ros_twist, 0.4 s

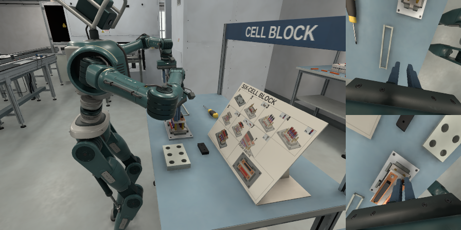R 373 -158 97, 1 0 -100, -67 -75 -1, 8. L 375 160 202, 0 0 -100, -100 0 0, 20. Base. Camera 208 -950 484, 16 89 -42, 98 -18 -1

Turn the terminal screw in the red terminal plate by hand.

right_twist: {linear: {x: -0.008, y: -0.004, z: 0.000}, angular: {x: 0.01, y: 0.01, z: -2.18}}
right_gripper: {position: 0.000}
left_twist: {linear: {x: 0.000, y: 0.000, z: 0.000}, angular: {x: 0.00, y: 0.00, z: 0.00}}
left_gripper: {position: 0.020}
cmd_vel: {linear: {x: 0.000, y: 0.000}, angular: {z: 0.000}}
